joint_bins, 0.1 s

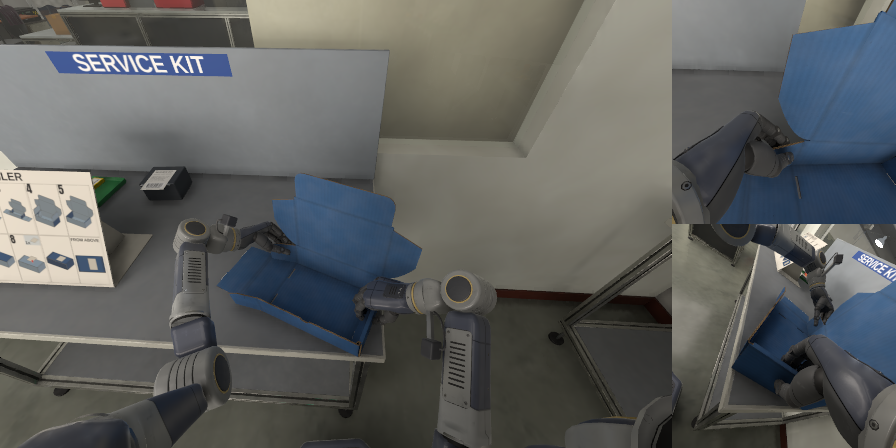R joints -63 9 73 114 36 -99 -62, 387 -95 899, 7 15 -99, 45 88 16, 13, tips 15 36 122, 21 64 125, 4 65 125, -12 64 121, -27 63 109. L joints 5 38 14 57 50 -83 -17, 592 110 902, -23 -73 -64, -95 30 1, 0, tips 16 -42 124, 22 -54 125, 4 -54 124, -12 -52 121, -28 -51 109. Torso joints 611. Base. Camera 113 -4 1475, 71 -3 -71, -5 -100 0

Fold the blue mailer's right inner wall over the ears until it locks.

128 128 128 128 128 128 128 0 128 128 128 128 127 127 128 128 128 128 128 128 128 127 128 128 128 128 128 128 128 128 0 128 128 128 128 128 128 128 128 128 128 128 128 128 128 128 128 128 128 128
